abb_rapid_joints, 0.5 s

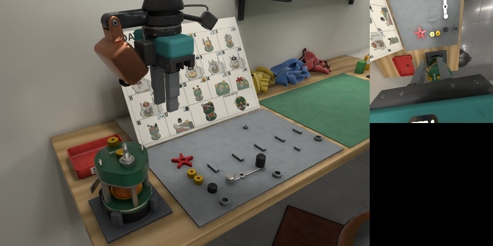R joints -18 13 79 0 88 -36, 752 230 192, 0 0 -100, -82 58 0, 30. Camera 579 667 409, 26 -83 -49, -96 -29 -2
MoveAbsJ [-18.4,12.7,78.9,-0.1,88.1,-36.3], vmax, fine, tool0;
g_MoveTo 30.0;

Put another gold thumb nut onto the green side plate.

MoveAbsJ [-17.4,8.9,85.9,0.0,84.9,-103.9], vmax, fine, tool0;
